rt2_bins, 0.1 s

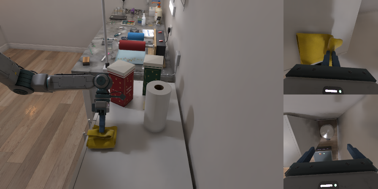R 724 -239 225, 0 0 -100, 0 -100 0, 110. L 504 317 73, 5 -66 -75, 6 -74 67, 8. Camera 671 -225 687, -1 80 -60, 100 5 5

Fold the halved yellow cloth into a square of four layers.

0 128 128 128 128 128 128 0 128 134 122 125 128 128 242
